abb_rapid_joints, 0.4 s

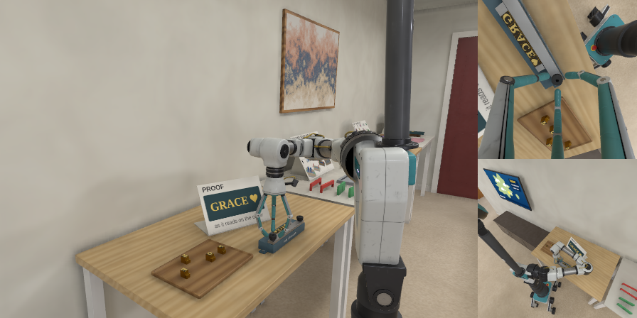R joints 68 71 -63 138 -94 98 146, 309 -229 70, 0 0 -100, -15 99 0, 38, tips 0 -26 199, 23 12 199, -21 13 199. Torso joints 306. Base. Camera 160 769 544, 26 -94 -21, -96 -26 0
MoveAbsJ [68.0,71.1,-63.2,137.7,-94.5,97.6,145.8], vmax, fine, tool0;
g_MoveTo 38.0;
Set_thumb [0.0,-25.7,199.2];
Set_index [22.6,12.1,199.3];
Set_middle [-21.0,13.2,199.4];
Set_torso [305.7];
Set_base [0.0,0.0,0.0];

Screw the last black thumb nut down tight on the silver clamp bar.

MoveAbsJ [68.6,71.0,-62.7,137.6,-93.5,98.2,145.9], vmax, fine, tool0;
Set_thumb [0.0,-25.1,199.3];
Set_index [22.2,12.5,199.2];
Set_middle [-21.2,13.4,199.5];
